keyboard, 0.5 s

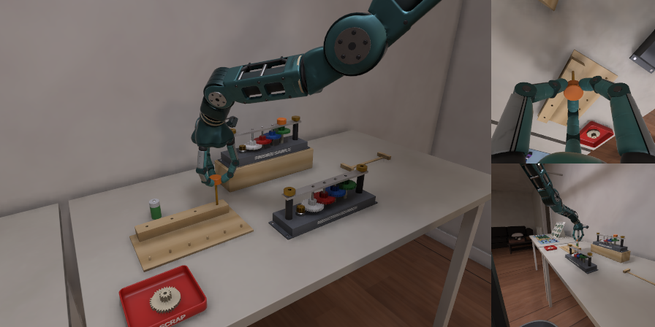R -85 351 721, 0 100 0, 50 0 -87, 22, tips 0 -18 151, 16 9 151, -18 10 151. Base. Camera 1257, -1 40 92, 100 3 0

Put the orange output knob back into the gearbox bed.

> r10 x15 thumb 0 2 -1 index -2 -1 -3 middle 2 -1 -3
